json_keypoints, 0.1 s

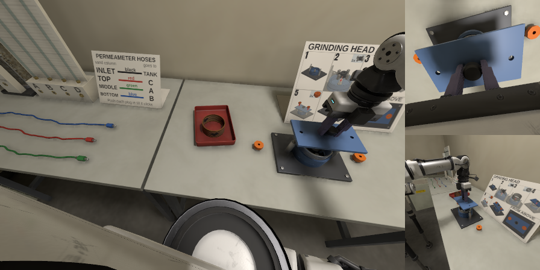R 631 -250 137, 0 0 -100, 16 -99 0, 31. Base. Camera 242 22 490, 59 18 -79, 29 -96 0
{"arm": {"points": [631.8, -249.3, 256.9, 627.5, -224.4, 136.8, 635.4, -275.1, 136.9]}, "base": [0.0, 0.0, 0.000]}

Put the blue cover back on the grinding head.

{"arm": {"points": [631.3, -248.5, 249.9, 629.6, -238.8, 129.8, 632.7, -258.8, 129.9]}, "base": [0.0, -0.1, 0.000]}
